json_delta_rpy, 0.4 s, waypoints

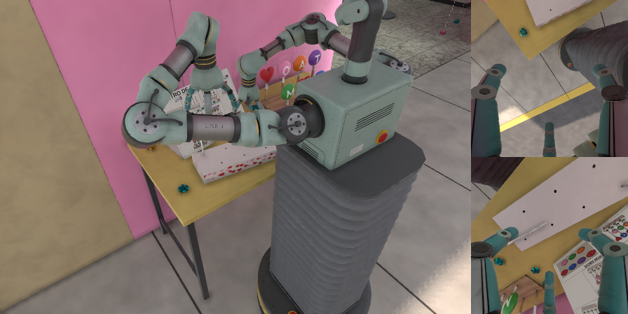R 489 39 204, 0 0 -100, 92 38 1, 105, tips 0 -63 147, 51 30 147, -51 29 147. L 242 341 469, 0 0 -100, 0 -100 0, 142, tips 0 82 147, 71 -41 147, -71 -41 147. Base. Camera -475 684 988, 65 -38 -66, -54 -84 -4

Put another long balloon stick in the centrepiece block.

{"right": {"position": {"x": -12.9, "y": -74.6, "z": -41.5}, "rotation": {"roll": 0.0, "pitch": 0.0, "yaw": -19.0}, "grip": 0.52, "thumb": {"thumb_x": 0.0, "thumb_y": 12.2, "thumb_z": -0.1}, "index": {"index_x": -15.8, "index_y": -9.4, "index_z": -4.1}, "middle": {"middle_x": 16.4, "middle_y": -9.5, "middle_z": -5.1}}, "left": {"position": {"x": 0.2, "y": -0.3, "z": 0.1}, "rotation": {"roll": 0.1, "pitch": 0.0, "yaw": 0.0}}}
